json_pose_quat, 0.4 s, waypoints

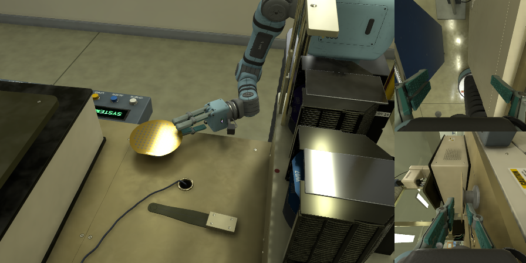R 374 -438 50, 62 -79 -2, -1 1 -100, 26. L 552 212 23, 0 0 -100, 0 -100 0, 120. Camera 1085 -235 724, -71 -16 -68, -20 98 -1
{"right": {"position": [0.374, -0.438, 0.050], "rotation": [0.228, -0.232, 0.674, -0.663], "gripper": 0.026}, "left": {"position": [0.552, 0.212, 0.023], "rotation": [0.000, 1.000, 0.000, 0.000], "gripper": 0.120}}

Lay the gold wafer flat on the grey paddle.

{"right": {"position": [0.378, -0.442, 0.051], "rotation": [0.228, -0.232, 0.676, -0.661]}}
